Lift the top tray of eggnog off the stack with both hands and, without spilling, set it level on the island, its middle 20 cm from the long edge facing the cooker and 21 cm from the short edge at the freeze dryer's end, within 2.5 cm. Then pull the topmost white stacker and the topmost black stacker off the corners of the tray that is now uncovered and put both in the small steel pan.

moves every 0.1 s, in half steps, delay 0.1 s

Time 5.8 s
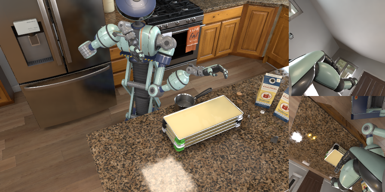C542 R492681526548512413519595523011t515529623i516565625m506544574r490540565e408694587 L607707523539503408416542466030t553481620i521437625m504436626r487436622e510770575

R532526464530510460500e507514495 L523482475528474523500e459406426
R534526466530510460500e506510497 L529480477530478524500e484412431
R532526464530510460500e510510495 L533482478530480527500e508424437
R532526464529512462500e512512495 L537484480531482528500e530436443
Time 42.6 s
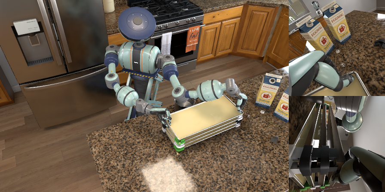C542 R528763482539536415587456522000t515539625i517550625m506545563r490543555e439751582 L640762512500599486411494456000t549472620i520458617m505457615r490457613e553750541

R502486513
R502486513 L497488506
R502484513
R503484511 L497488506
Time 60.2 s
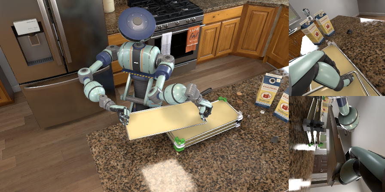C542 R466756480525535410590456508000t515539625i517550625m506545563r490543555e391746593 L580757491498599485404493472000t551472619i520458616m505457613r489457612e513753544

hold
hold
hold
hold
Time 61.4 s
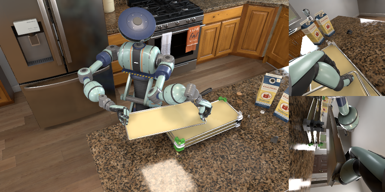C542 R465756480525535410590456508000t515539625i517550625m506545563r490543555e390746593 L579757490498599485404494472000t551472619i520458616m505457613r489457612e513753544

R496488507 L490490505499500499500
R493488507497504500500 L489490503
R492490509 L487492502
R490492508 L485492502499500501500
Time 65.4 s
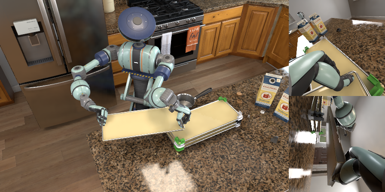C542 R433755479517534407590456500000t514539625i517549625m506545563r490543555e377747602 L547757479497599483402494481000t551472619i520458616m505457613r489457612e507758547

hold
hold
hold
R503490508 L499490507
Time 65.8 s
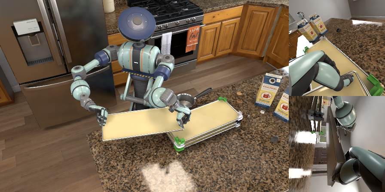C542 R433755479517534407590456500000t514539625i517550625m506545563r490543555e377747602 L547757479497599483402494481000t551472619i520458616m505457613r489457612e507758547

hold
R500490508 L496490507
R500488508500504500500 L496488507
R499488507 L495488506
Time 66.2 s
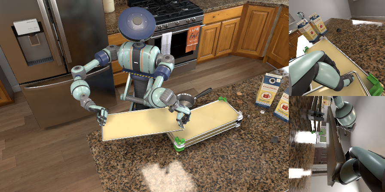C542 R432756480517534407590456500000t514539625i517550625m506545563r490543555e377747603 L547757479497599483402494481000t551472619i520458616m505457613r489457612e507758547

R498488509 L493490505
R496490507 L492490503500500500500
R495490506 L490490505
R493490507 L489488503
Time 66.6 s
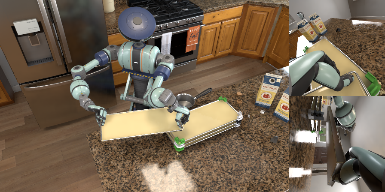C542 R430756479516534407590456499000t514539625i517550625m506545563r490543555e376747603 L545757478497599483402494481000t551472619i520458616m505457613r489457612e506757547

R492488509 L486488504
R490488508499504501500 L486488504
R488488508 L483490504500500500500
R488488508 L483490504
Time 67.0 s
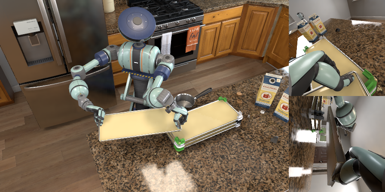C542 R428756479515534407590456499000t514539625i517549625m506545563r490543555e375748604 L542756477497599484402494482000t551473619i520458616m505457613r489457612e505756547

R486488506500504500500 L482492502499500501500
R485488508 L483490501
R485488508 L480490501499500499500
R483488507499504501500 L480490501
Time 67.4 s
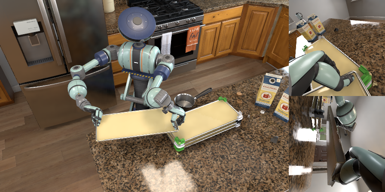C542 R423756479514534407590456498000t514539625i517549625m506545563r490543555e374748605 L538756476497599483402494483000t551472619i520458616m505457613r489457612e504755548

R482488508 L477492501500500500500
R482488508500504500500 L477490501
R482488508 L477490501499500501500
R482488508 L477490501
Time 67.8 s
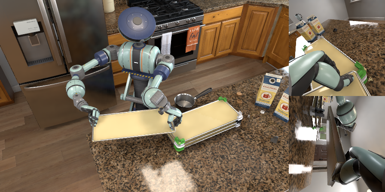C542 R418756479513534407590456496000t514539625i517550625m506545563r490543555e373748606 L533756474497599483401494484000t551472619i520458616m505457613r489457612e502754548

R482488508499504501500 L477490501500500500500
R481488507 L477490501500500500500
R482490508500504500500 L477490501
R482490508 L479490503499500501500
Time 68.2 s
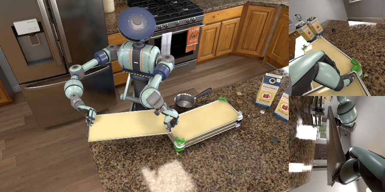C542 R413756479512534407590456496000t514539625i517550625m506545563r490543555e372748607 L528756473497599483401494486000t551473619i520458616m505457613r489457612e501751549

R482488508500504500500 L479490503
R483488507 L480492501500500500500
R485488508499504501500 L482492502
R485490508 L483492504500500500500
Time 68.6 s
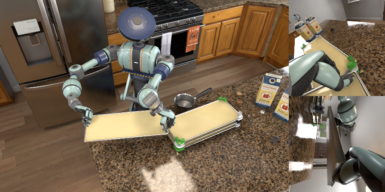C542 R408756479510534406590456494000t514539625i517550625m506545563r490543555e372748607 L523756471496599484401494487000t551473619i520458616m505457613r489457612e500749549

R486488509 L485490505e514476491
R488488508500504500500 L485490505e519480490
R490488508 L488492505500498500500e517474491
R490488508 L489492506500500500500
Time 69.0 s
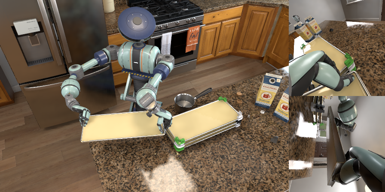C542 R405756479509534406590456493000t514539625i517550625m506545563r490543555e371748608 L519756470496599483401494488000t551473619i520458616m505457613r489457612e501748548

R490490508 L489492506
R492488509 L490490508
R495488509499504501500 L493492507
R496488507 L496492507
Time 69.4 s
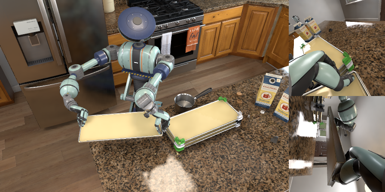C542 R402756479509534406590456493000t514539625i517549625m506545563r490543555e371748608 L516756469496599484401494489000t551473619i520458616m505457613r489457612e501746549

R499488507 L498492509
R499488507 L498492511
R500488508 L499492513
R502488510 L501492511
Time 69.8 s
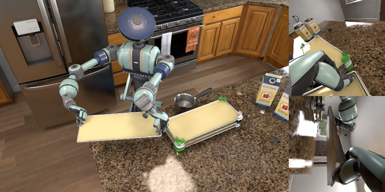C542 R400756479508534406590456492000t514539625i517550625m506545563r490543555e371748608 L514756468496599484401494489000t551473619i520458616m505457613r489457612e501745549

hold
hold
R503490508
hold
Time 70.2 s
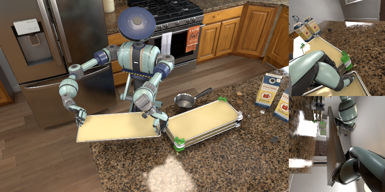C542 R400756479508534406590456492000t514539625i517550625m506545563r490543555e371748608 L514756468496599483401494489000t551473619i520458616m505457613r489457612e501745549

hold
hold
R505490510500502500500
hold
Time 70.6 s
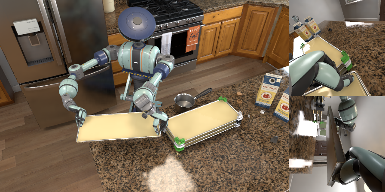C542 R400755479508534406590456492000t514539625i517549625m506545563r490543555e371748608 L514756468496599483401494489000t551473619i520458616m505457613r489457612e501745549

R505492507
R505494507 L505494512
R505496507 L503496511
R505498507 L505498510
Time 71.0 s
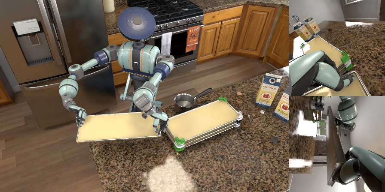C542 R400756479508534406589456492000t514539625i517549625m506545563r490543555e371748608 L514756468496599483401494489000t551473619i520458616m505457613r489457612e501745549

R505500507 L505500510
R506502505 L506502511
R506502505 L505504510e525482490
R506504505 L506504508e528482487
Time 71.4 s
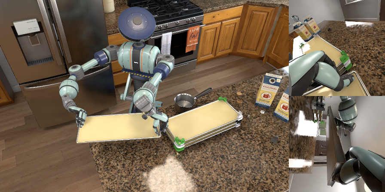C542 R400758478508534406589456492000t514539625i517549625m506545563r490543555e372749607 L514758467496598483401494489000t551473619i520458616m505457613r489457612e501746548

R507506504 L509508508e523480489
R509506502e528508474 L507508507e522482490
R506514503e531516471 L505512507
R507510501 L506510505
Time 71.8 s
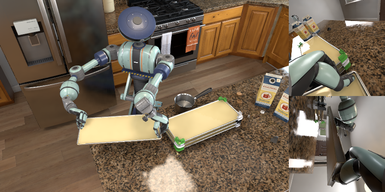C542 R401761477508534406589456492000t514539625i517549625m506545563r490543555e373751606 L515762466496599483401494489000t551473619i520458616m505457613r489457612e504749547

R507514501 L509510505
R509514502 L507514507
R509514502 L507514507
R507514501 L507514507
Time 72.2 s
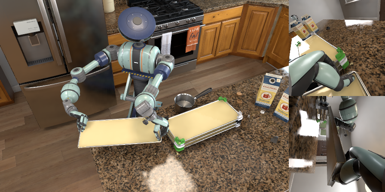C542 R401765475508534406589456492000t514539625i517549625m506545563r490543555e375754605 L515766464496599483401494489000t551473619i520458616m505457613r489457612e504750547

R508514500 L509516505
R508512500 L509516505
R509514502 L507514507
R507514504 L507512507
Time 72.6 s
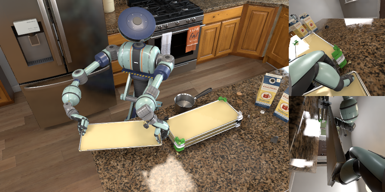C542 R402770473508533406589456492000t514539625i517549625m506545563r490543555e378757602 L516771462496599484401494489000t551473619i520458616m505457613r489457612e505751547

R507514504 L506512508
R507510504 L508510510500498500500
R509510505 L508510510
R509508505 L508508510
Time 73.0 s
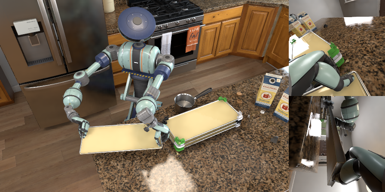C542 R402774472508534406589456492000t514539625i517549625m506545563r490543555e381759601 L516775461496599484401494489000t551473619i520458616m505457613r489457612e506752546

R509506505 L508506512
R507502507 L508504512
R508502510 L506502514
R508500510 L505500515
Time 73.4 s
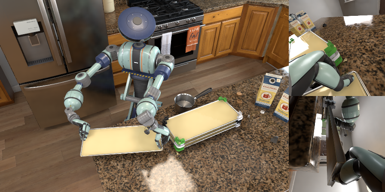C542 R403777471509534406589456492000t514539625i517549625m506545563r490543555e383760599 L517778459496599484401494489000t551473619i520458616m505457613r489457612e507752546

R508498510 L507500517
R508496510 L507498517
R508496512
R506494514
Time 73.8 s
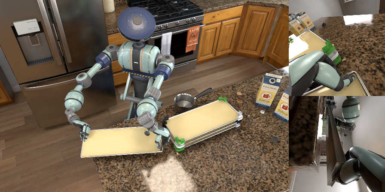C542 R403779470508534406589456492000t514539625i517549625m506545563r490543555e384761598 L517780459496599484401494489000t551473619i520458616m505457613r489457612e508752546

L507492519
hold
hold
hold
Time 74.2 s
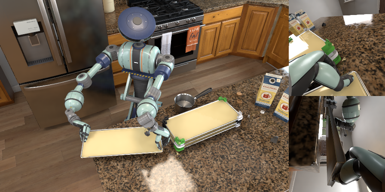C542 R403779470509534406589456492000t514539625i517549625m506545563r490543555e384761598 L517780459496599484401494489000t551473619i520458616m505457613r489457612e508753546

hold
hold
hold
R505492512 L505492518
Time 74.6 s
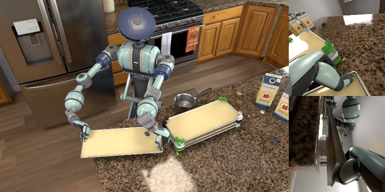C542 R403779470509534406589456492000t514539625i517549625m506545563r490543555e384761598 L517780459496599484401494489000t551473619i520458616m505457613r489457612e508753546

hold
R506494514 L507494519
R506496514 L507496519
R506496514 L504498520
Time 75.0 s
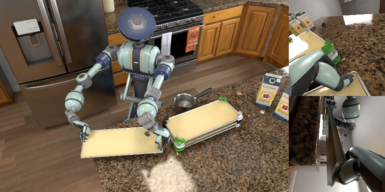C542 R403780470509534406589456492000t514539625i517549625m506545563r490543555e385761598 L517780459496599484401494489000t551473619i520458616m505457613r489457612e508753546

R506498514 L505498518
R506500514 L505500518
R506500514 L507502519
R506500514 L505504521
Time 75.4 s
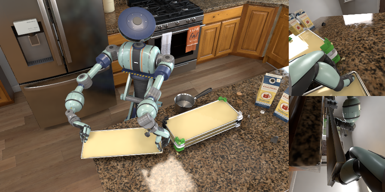C542 R403782470509534406589456492000t514539625i517549625m506545563r490543555e385762598 L517782459496599484401494489000t551473619i520458616m505457613r489457612e508754546

R506504514 L505504518
R506504514 L504504517
R506504514 L505504518
R506504514 L505506518
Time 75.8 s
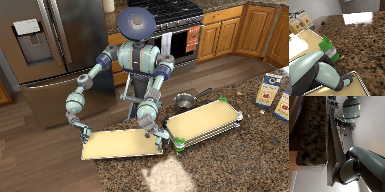C542 R403784470509534406589456492000t514539625i517549625m506545563r490543555e386764597 L517785459496599484401494489000t551473619i520458616m505457613r489457612e507756546

R507504517 L504506517
R507502517 L504504517
R507500517 L505500518
R508500515 L505500518
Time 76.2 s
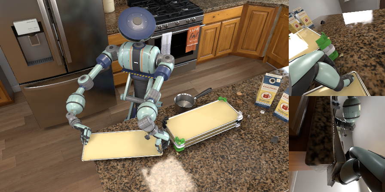C542 R403787470509534406589456492000t514539625i517549625m506545563r490543555e387765597 L517788459496599484401494489000t551473619i520458616m505457613r489457612e507758546

R508498515 L505498518
R508496515500500500500 L505498518
R508494515
R508494515 L504498517
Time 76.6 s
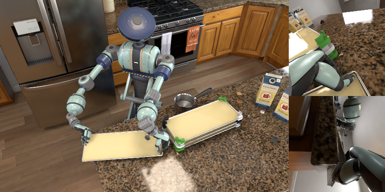C542 R403788470509533406589455493000t514539625i517549625m506545563r490543555e389765596 L517789459496599483401494489000t551473619i520458616m505458613r489457611e507759547

hold
R507494517
hold
hold
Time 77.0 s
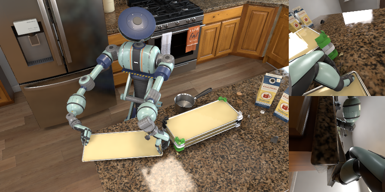C542 R403788470509533406589455493000t514539625i517549625m506545563r490543555e389766596 L517789459496599483401494489000t551473619i520458616m505458613r489457611e507759546

Lt500517500i500501500m500499502r500498502
Lt500523500m500499503r500498503
hold
L505504515t501511500i499503500m500500502r501499502
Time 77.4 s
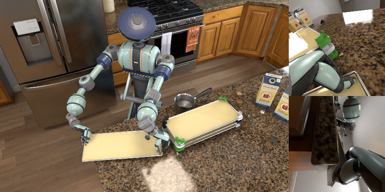C542 R403788470509533406589455493000t514539625i517549625m506545563r490543555e389766596 L517788459496599483401494488020t551492619i521457617m505456616r489455614e507758546

Lt501499500i499504498m500501500r501501500
Lt501494500i499505497m500501498r500501499
R508494515 L504504514t501490499i500504497m500501497r500500498
Lt502488498i500502497r499499498
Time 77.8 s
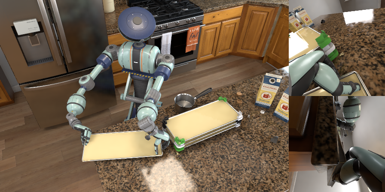C542 R403788470509533406589455493000t514539625i517549625m506545563r490543555e389766597 L517789459496599484401494488018t552491620i520459616m505457615r489457613e508758546

Lt502488498i500500498
Lt502492498i500500499
Lt502498499i500500499m500500501r500501501
Lt503506499i499501499
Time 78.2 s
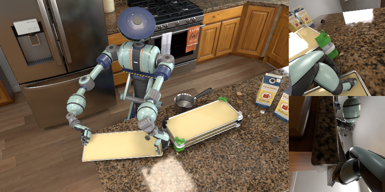C542 R403788470509533406589455493000t514539625i517549625m506545563r490543555e389766597 L517789459496599484401494488008t552481618i521458615m505457613r489455611e508758546

Lt504514499i499502500m500501501
L509498514501500493500t503509500i500501501
L514494515502500489500t503509499i500502500r501500501
L515494516501500487500t503503499i500502500m500500499
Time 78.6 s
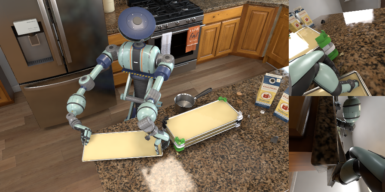C542 R403788470509533406589455493000t514539625i517549625m506545563r490543555e389766597 L517789459499599484401497488017t553490618i520459616m505458615r489457613e508757546

L516494518499500489500t502500499i500501500
L514490518t502496499
L509488517500500497500t501494498i500499500r499500499
R507492517 L506498514499500501500t502498499
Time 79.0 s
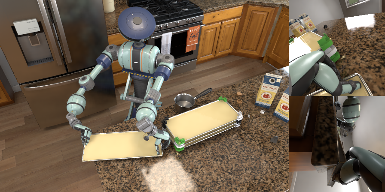C542 R403788470509533406589455493000t514539625i517549625m506545563r490543555e388766597 L519787460505599485401503488015t556489617i520460616m505458614r489456613e508759546

L505504512499500501500t501501501
Lt500504502
Lt504505500
Lt504509499
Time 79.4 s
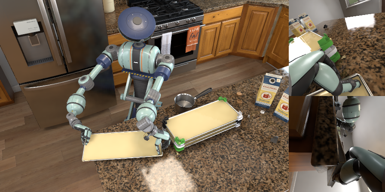C542 R403788471509533406589455493000t514539625i517549625m506545563r490543555e388766597 L519788460504599484401503488017t556491618i520459616m505458614r489456612e507759547

Lt503513498
Lt503514498
Lt503509498
Lt503502499
